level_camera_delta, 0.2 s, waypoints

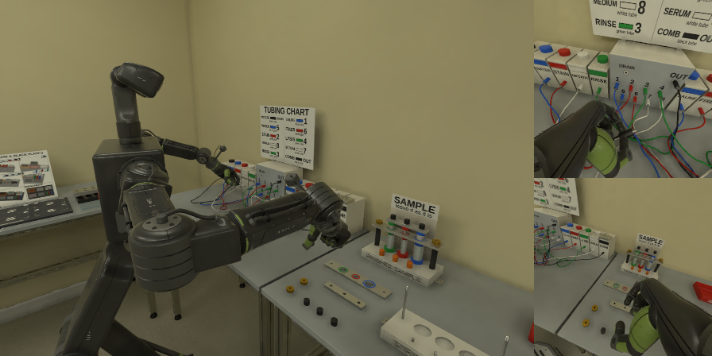R 123 376 670, -27 90 34, 78 0 63, 17, tips 17 24 107, 17 69 107, 6 43 74, -10 40 66, -21 39 60. L -158 456 1406, 50 77 -38, -41 -18 -90, 2, tips 18 -35 106, 19 -58 108, 7 -45 63, -10 -43 56, -22 -42 51. Base. Camera 1445, 0 28 96, 100 1 0

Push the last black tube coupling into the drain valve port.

R500500500500500500501t500500501i500500500m499500499r500500500l501500499 L514487507494481507499t501488493i501512492m500501500r500500500l501501501 B500500500
